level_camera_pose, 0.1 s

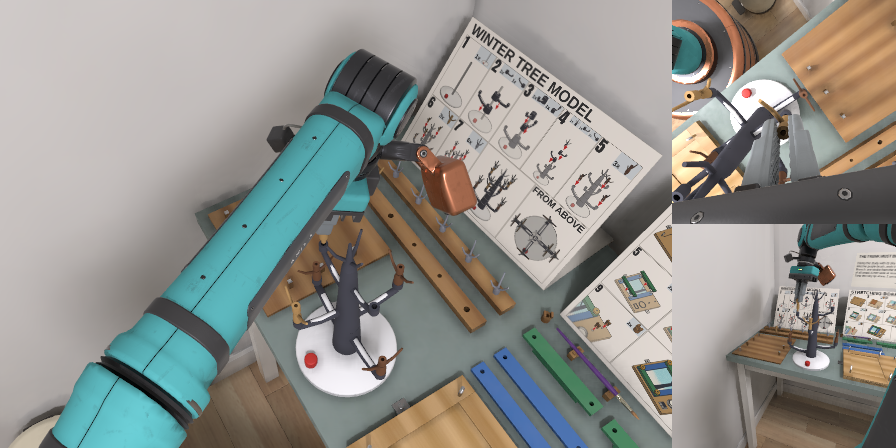R -16 657 475, -24 97 -3, -12 0 99, 10. Base. Camera 925, 0 81 58, 100 0 0
R496664369476597497488500599010 B500500500

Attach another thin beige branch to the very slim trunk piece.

R496666369476597497488500599000
